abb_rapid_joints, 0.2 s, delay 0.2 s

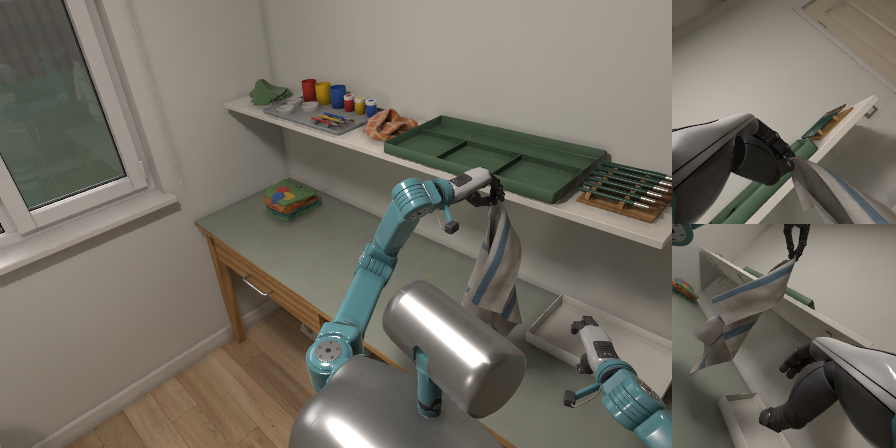R joints 88 56 -63 136 42 -51 54, 506 -86 1091, 49 37 -79, 63 48 61, 60, tips 15 10 125, 21 84 125, 4 84 125. L joints 104 27 -25 110 44 -98 33, 541 164 1352, 68 -19 -71, -68 19 -71, 0, tips 15 -46 122, 22 -57 126, 5 -47 121. Torso joints 232. Base. Camera -295 -289 1875, 54 66 -52, 73 -67 -9
T_ROB_R: MoveAbsJ [87.8,56.2,-62.9,135.9,41.9,-51.5,53.9], vmax, fine, tool0;
T_ROB_R: g_MoveTo 59.6;
T_ROB_R: Set_thumb [15.1,9.7,124.6];
T_ROB_R: Set_index [21.0,84.0,125.4];
T_ROB_R: Set_middle [4.3,84.4,125.1];
T_ROB_L: MoveAbsJ [104.3,27.4,-25.2,109.6,44.1,-97.8,32.7], vmax, fine, tool0;
T_ROB_L: g_MoveTo 0.0;
T_ROB_L: Set_thumb [15.3,-46.0,121.9];
T_ROB_L: Set_index [22.1,-57.5,126.3];
T_ROB_L: Set_middle [5.2,-46.9,120.9];
Set_torso [232.5];
Set_base [0.0,0.0,0.0];

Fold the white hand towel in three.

T_ROB_R: MoveAbsJ [91.0,53.4,-63.6,131.8,51.6,-52.0,56.1], vmax, fine, tool0;
T_ROB_R: g_MoveTo 53.5;
T_ROB_R: Set_thumb [15.1,12.6,124.6];
T_ROB_R: Set_index [21.0,81.5,125.4];
T_ROB_R: Set_middle [4.3,82.9,125.1];
T_ROB_L: MoveAbsJ [104.2,27.4,-25.2,109.6,44.1,-97.8,32.7], vmax, fine, tool0;
T_ROB_L: Set_thumb [20.5,-77.8,102.3];
T_ROB_L: Set_index [18.8,-27.1,110.3];
T_ROB_L: Set_middle [4.7,-42.9,118.3];
Set_base [0.0,0.2,0.0];
